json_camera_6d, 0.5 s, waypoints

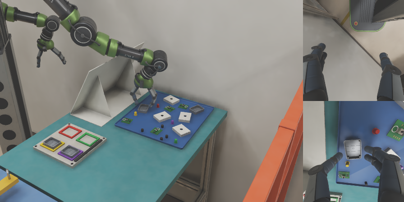R -37 8 1551, -1 87 50, 97 13 -20, 52, tips 0 -35 146, 12 34 147, -12 34 147. L -574 -217 1851, 12 85 51, -99 16 -4, 126, tips 0 75 145, 12 -74 147, -12 -74 147. Base. Camera 1695, 1 -86 -50
{"right": {"position": [-0.037, 0.008, 1.551], "rotation": [0.242, -0.481, 0.843, 0.970, 0.131, -0.204], "gripper": 0.052, "thumb": [0.000, -0.035, 0.146], "index": [0.012, 0.034, 0.147], "middle": [-0.012, 0.034, 0.147]}, "left": {"position": [-0.574, -0.217, 1.851], "rotation": [0.118, 0.501, -0.857, -0.986, 0.160, -0.043], "gripper": 0.126, "thumb": [0.000, 0.075, 0.145], "index": [0.012, -0.074, 0.147], "middle": [-0.012, -0.074, 0.147]}, "base": [0.000, 0.000, 0.000]}

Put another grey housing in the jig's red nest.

{"right": {"position": [-0.038, 0.027, 1.563], "rotation": [0.252, -0.489, 0.835, 0.968, 0.133, -0.214], "gripper": 0.053, "thumb": [0.000, -0.036, 0.146], "index": [0.012, 0.034, 0.147], "middle": [-0.012, 0.034, 0.147]}, "left": {"position": [-0.574, -0.217, 1.851], "rotation": [0.118, 0.501, -0.857, -0.986, 0.160, -0.043], "gripper": 0.126, "thumb": [0.000, 0.075, 0.145], "index": [0.012, -0.074, 0.147], "middle": [-0.012, -0.074, 0.147]}, "base": [0.000, 0.000, 0.001]}
